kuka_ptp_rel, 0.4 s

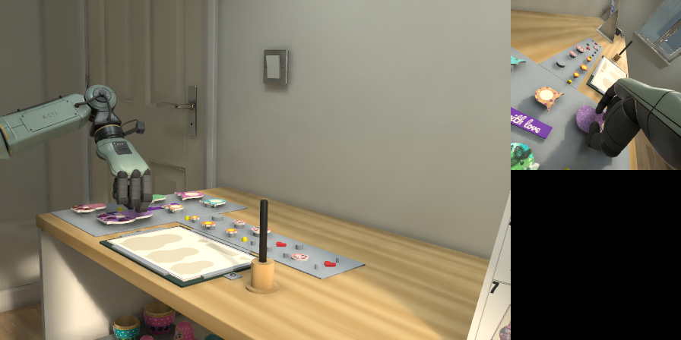R joints 18 14 92 -39 -105 83, 503 -272 821, 0 -1 -100, -38 -93 1, 10, tips 22 36 129, 24 77 130, 8 53 89, -14 48 79. Torso joints 658. Camera -414 -1090 1140, 86 48 -18, 49 -87 3

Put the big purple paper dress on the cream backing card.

GRIP(22.4)
SET_thumb({thumb_x -0.1, thumb_y -8.1, thumb_z -0.1})
SET_index({index_x -1.1, index_y 8.4, index_z 0.1})
